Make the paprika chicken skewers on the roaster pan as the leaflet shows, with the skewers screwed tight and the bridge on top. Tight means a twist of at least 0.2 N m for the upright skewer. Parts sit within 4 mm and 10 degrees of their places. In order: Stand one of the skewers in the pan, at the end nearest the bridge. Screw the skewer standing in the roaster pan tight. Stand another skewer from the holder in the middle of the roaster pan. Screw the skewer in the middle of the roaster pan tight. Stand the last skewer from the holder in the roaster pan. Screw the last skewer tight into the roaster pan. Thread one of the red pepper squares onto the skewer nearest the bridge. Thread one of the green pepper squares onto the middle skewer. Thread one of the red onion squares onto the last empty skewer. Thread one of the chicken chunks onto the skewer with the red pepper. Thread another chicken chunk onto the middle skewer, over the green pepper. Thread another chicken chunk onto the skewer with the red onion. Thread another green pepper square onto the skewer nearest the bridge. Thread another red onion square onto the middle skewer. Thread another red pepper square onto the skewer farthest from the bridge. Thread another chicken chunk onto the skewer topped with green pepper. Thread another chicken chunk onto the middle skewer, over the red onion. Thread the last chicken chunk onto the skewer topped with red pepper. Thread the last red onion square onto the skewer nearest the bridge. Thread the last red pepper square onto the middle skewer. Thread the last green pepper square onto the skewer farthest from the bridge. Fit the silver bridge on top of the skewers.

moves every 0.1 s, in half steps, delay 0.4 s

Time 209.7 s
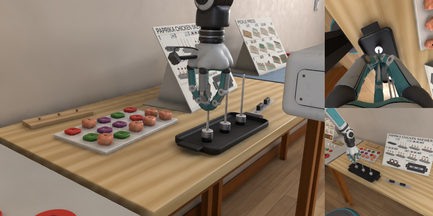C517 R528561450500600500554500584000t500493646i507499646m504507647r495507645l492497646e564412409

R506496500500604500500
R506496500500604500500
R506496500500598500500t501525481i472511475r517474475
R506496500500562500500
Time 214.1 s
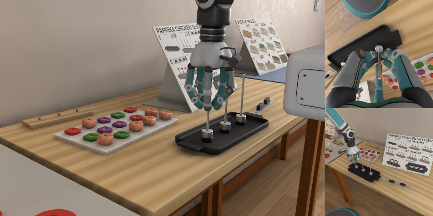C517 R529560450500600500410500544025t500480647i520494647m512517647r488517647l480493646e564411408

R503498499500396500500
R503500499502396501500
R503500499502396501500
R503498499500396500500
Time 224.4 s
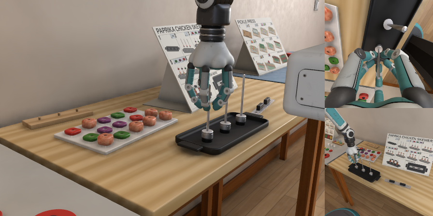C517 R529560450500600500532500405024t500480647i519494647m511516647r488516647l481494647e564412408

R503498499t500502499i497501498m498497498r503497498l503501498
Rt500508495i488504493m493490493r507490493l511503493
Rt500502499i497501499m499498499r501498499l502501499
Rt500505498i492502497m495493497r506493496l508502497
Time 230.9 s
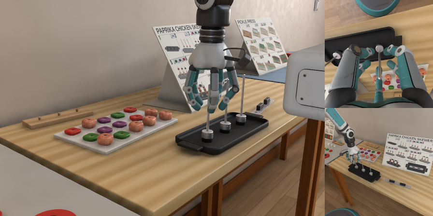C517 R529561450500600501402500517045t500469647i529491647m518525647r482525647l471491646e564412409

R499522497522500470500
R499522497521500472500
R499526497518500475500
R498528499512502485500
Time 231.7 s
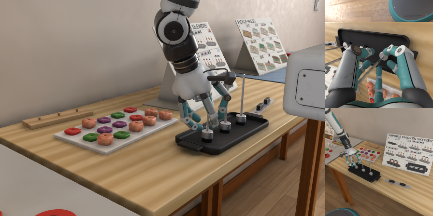C517 R528571450539588526408538509045t500469647i529491647m518525647r482525647l471491646e542424409

R504516501495500507500t500501500i498500500m499499500r500499500l500500501
R502508501t500504500i496501500m498497500r502497500l503501500
R503502499t500504500i495501500m497496500r502497500l504501500
R503500499499500502500t500505500i495502500l505502500
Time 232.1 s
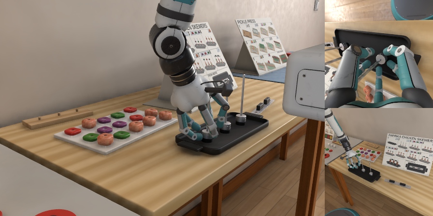C517 R528576450540588527408539509045t500469647i529491647m518525647r482525647l471491646e538428411

Rt500505500i495502500m497496500r503496500l505501500
Rt500504500i495502500m497496500l504501500
Rt500505500i495502500m500499500r502497500l505502500
Rt500505500i494502500m500500499r503496500l505502500
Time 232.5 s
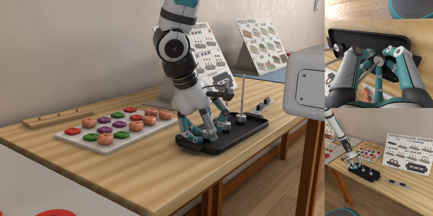C517 R528579450537589525407536509036t500474646i524492647m515521647r484522646l474492646e538429412

Rt500499500i499500499l505502500
Rt500499499r503496500l500500499
Rt500504498i494502497m498497498r502497498l505501497
Rt500514494i481506490m490486492r509487491l517505490
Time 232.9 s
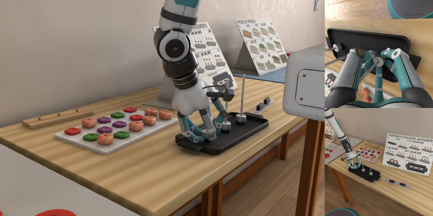C517 R528579450537590525407536509030t500478647i520494647m514519647r486519646l478493647e538429412

Rt500520490i473509484m485479486r514481485l525508485
Ri474508484
Rm486481487
hold
Rl523508485
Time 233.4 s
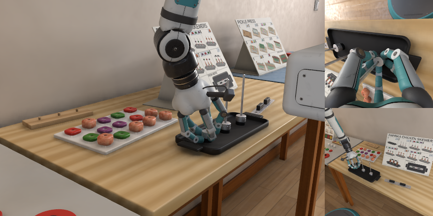C517 R528579450537590525407536509025t500480646i518495647m513518646r489515646l481494646e538429412

hold
R502498501501512498500
R501498503501526498500t500519489i474508483m486480486r514480485l525509484
R501498503500534500500t500521487i471509480m483478483r516478482l528509481
R501498503502536501500t500523485i468511477m480476480r516476480l531509478
R501498503501538498500t500524484i467512475m478476479r516474479l532508477
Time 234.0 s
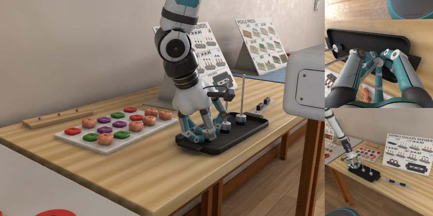C517 R528579450537590524407536509024t500481646i518495646m513518646r489515646l481494646e538429412

R501498503501538498500i467514475m477477479l531507478
R501498503501536498500i468515475m475478479r513474480l531505478
R501496503501536498500t500525484m474480479r512473481l532503478
R501496503501536498500i469518474m473481479r510473481l532502478
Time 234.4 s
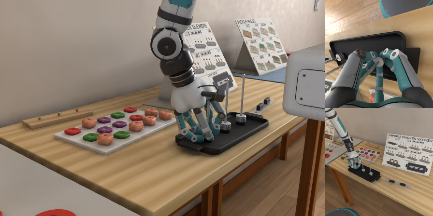C517 R528579450541590514412535532024t500481646i517492647m516516645r492516645l482497646e538430415

R501496503501538498500m471482479r510472482l532501478
R501496503501538498500i470519474m470483479r509472482l533500478
R501496503501536498500m469484479l533499477
R501496503501526498500i470520474m468486479r508472482l534498477
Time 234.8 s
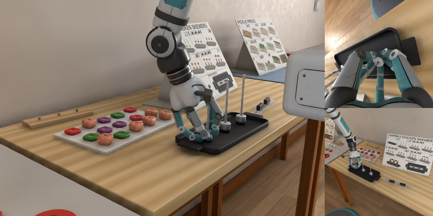C517 R528579450543590503423535554024t500481646i516491647m518514645r494517644l482498645e538432418

Rm466487479l534497477
Rt501525484i471521474m465488479r507471482l534496477
Rt501525484m464489479l534495477
Rt501521487i474519479m469486481r506474485l531496481
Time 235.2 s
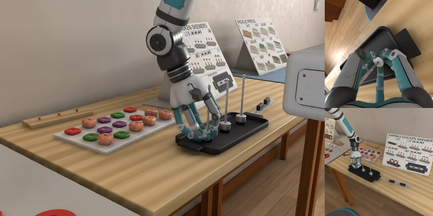C517 R528579450543590492439535571024t500481646i516491647m520512645r493517644l482498646e539434421

Rt500509495i488507493m486495494r504489495l513500494
Rt500499500i500499500m501500500r501500500l500501500
Rm500501500r500501500l499500500
Ri500501500m501501500
Rt500500499i500501499m501502500r499500500l500499499
Rt500499499i501501499m501503500r498501500l499499500
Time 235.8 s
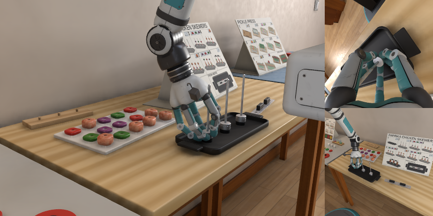C517 R528579450543590491440535572024t500481647i516491647m520511645r493517644l481497646e540434422

Rt500495499i506500498m502507500r494505500l494496499
Rt500491499i512500498m501511501r489509501l490493500
Rt500492500i511500499m499510502r491507502l492494501
Rt500496500i507500500m498507501r494503502
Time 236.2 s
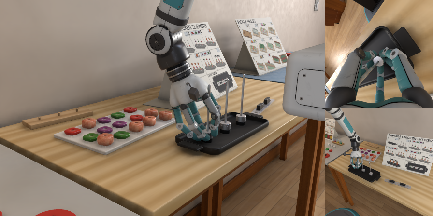C517 R528579450543590491441535573028t500478647i519489648m521512645r493518645l479498646e540434422

Ri502500501l499499501
Rm498505501
hold
Ri499501500m499505502
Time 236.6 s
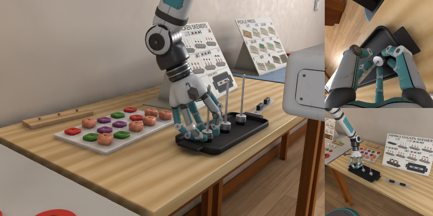C517 R528579450543590491441536573045t500469646i529490646m521521646r484526646l471491646e540434422

R502486501500500496500
R502470501497500490500m500505502
R502446501499500497500m500501500
R504426500502500511500m500498499
R507416498505502526500m500497499
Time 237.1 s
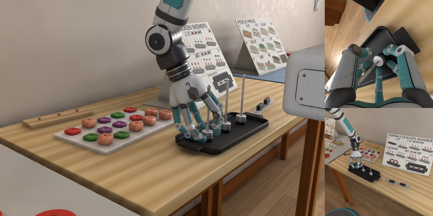C517 R528578450544589491442536573046t500469646i529490647m518526647r482525647l471491647e540434422

R510416497507502533500
R509416499508500537500
R509416499507500539500t500499500i501500500r499500500l499499500
R505418504508500537500
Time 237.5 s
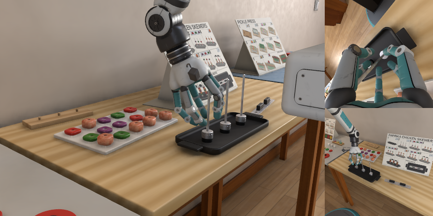C517 R528566451541591491440533573047t500469646i529491647m518527647r482525647l471491647e544427418

R498424510508500535500
R472456530506502524500
R442494557503504510500
R425520575499504502500
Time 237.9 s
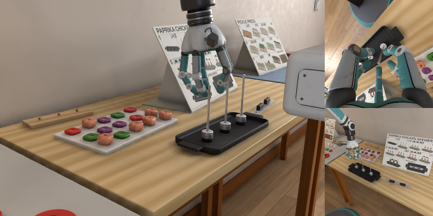C517 R529546451511599498434509575046t500469646i529491647m518525647r482525647l471490647e568408402

R423528580
R426530577500498500500
R432532575500492500500
R433538575501488503500
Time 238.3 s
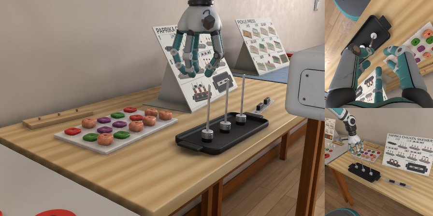C517 R520542459500600501435500576047t500468646i530491647m518525647r481525647l470490647e570407401

R435544576501486503500
R437546577502484501500
R439546578502486501500
R438546575502490501500
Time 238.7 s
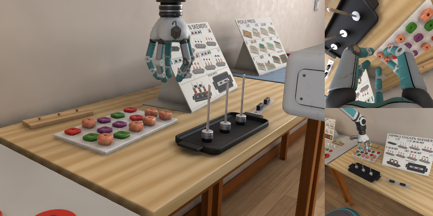C517 R502550478500600500431500573047t500468646i530491647m518525647r481525647l470490647e554422419

R438546575501492503500
R444542569501492503500
R452536559502494501500
R465526542502496501500
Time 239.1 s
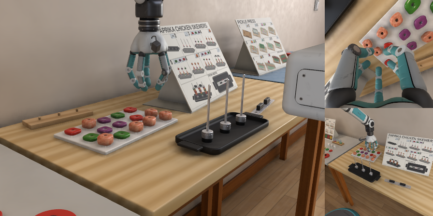C517 R490559493501600499425501566047t500468646i530491647m518525647r481525647l470490647e546435429

R478516526
R491506514
hold
hold
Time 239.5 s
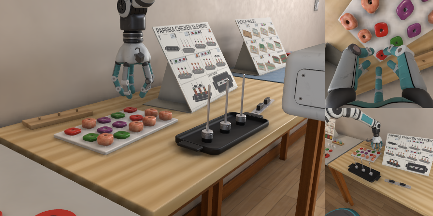C517 R478568507501600499422501563047t500468646i530491647m518525647r481525647l470490647e538455438

hold
hold
R503508499500496500500
R501520498500494500500
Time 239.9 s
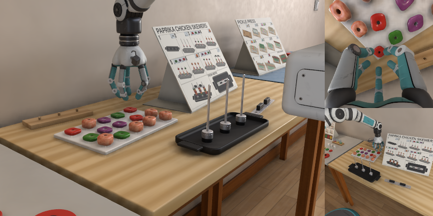C517 R476570509500600500422500562047t500468646i530491647m518525647r481525647l470490647e536462440

R501536498500496500500
R500542500502496501500
R503538499
R503524499
R503510499
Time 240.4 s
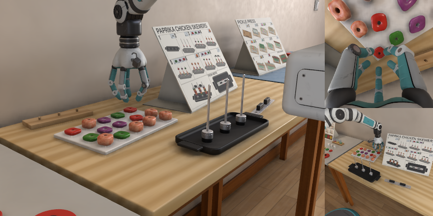C517 R476572509500600500420500560047t500468646i530491647m518525647r481525647l470490647e536463440

hold
hold
Rt500503500i497501500m498497500r502497500l504501500
Rt500504500i495501500m497496500r503496500l505502500
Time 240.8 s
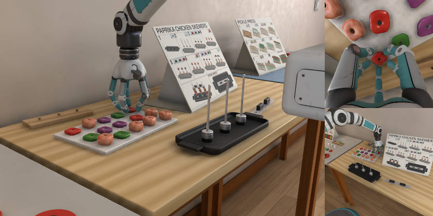C517 R476580509500600500419500559047t500468646i530491647m518525647r481525647l470490647e535468441

Rt500504500r503496500l505502500
Rt500504501i495501500m497496500r503496500l506502500
Rt500504501i495502500m497496500r503496500l506502500
Rt500505500i499501500m497496500r501500500l506502500
Rt500506499m500500499l501500499
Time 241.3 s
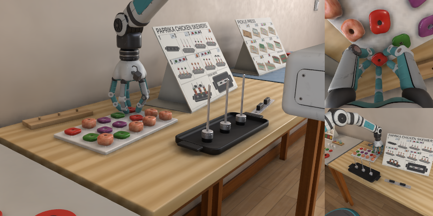C517 R476580509500600501419500559041t500471646i527491647m516523647r483523647l473491647e535468441

Rt500503498i494502497m497496497r504495497l505502497
Rt500505497i489504495m494492495r507491495l510503495
Rm494491496
Ri491503496r506492496l509502496
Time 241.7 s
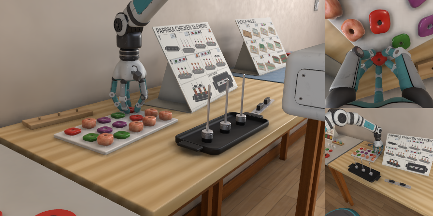C517 R476580509500600501419500559035t500475647i525492647m515520647r484521647l477493648e535468441

Rt500505498m495493497
Rr505494497
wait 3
R503492499
R503482499
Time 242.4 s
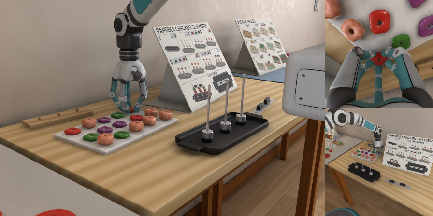C517 R476580509500600501419500559032t500476646i523492647m514520646r485519646l479493647e535468441

R503466499
R503458499
R500456500
R502464501
R503478499
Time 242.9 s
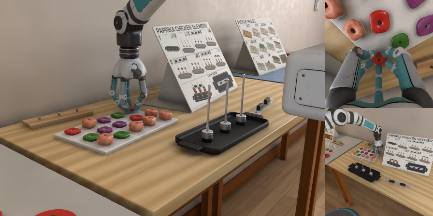C517 R476578509500600501419500559032t500476646i523492647m514520647r485519646l479493647e535467441

R503492499498500499500
hold
Ri492504496m495493496r506495497l508501497
R505498498
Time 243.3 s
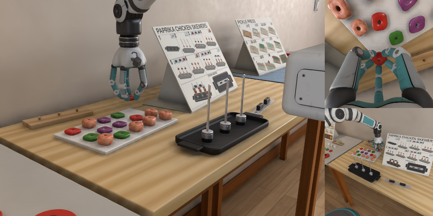C517 R476570509500600501419499559032t500476646i523492647m514520647r485519646l479493647e536462440

R515492493
R531486490
R556476482
R578468474500498500500
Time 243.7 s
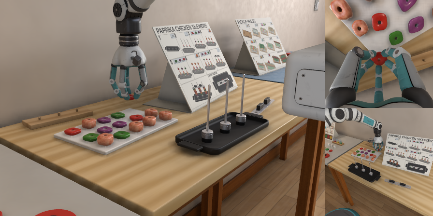C517 R476570509500600500419500559032t500476646i523492647m514520646r486519646l479493647e536462440

R590462470500496500500
R593462468500496500500
R593462468
R595462469498498499500
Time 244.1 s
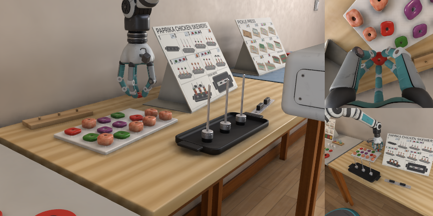C517 R484566506500600500419500559032t500476646i523492647m514520646r486519646l479493647e539454439

R595464469498496499500
R595464469
R595462469501496498500
R594462467
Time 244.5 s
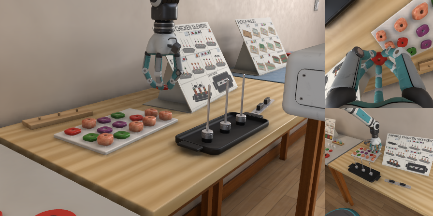C517 R504559500499600501418499557032t500476646i523492647m514520646r486519646l479493647e550436433

R594462467498496499500
R595462469
R595462469
R590464470501498498500
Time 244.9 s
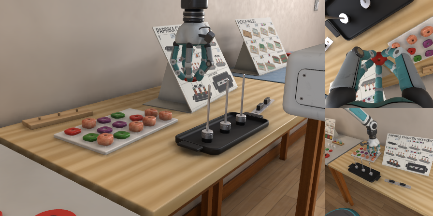C517 R524551493499600501416499554032t500476646i523492647m514519646r486519646l479493647e562423427

R581468472501496498500
R566474478
R546482485
R529488490
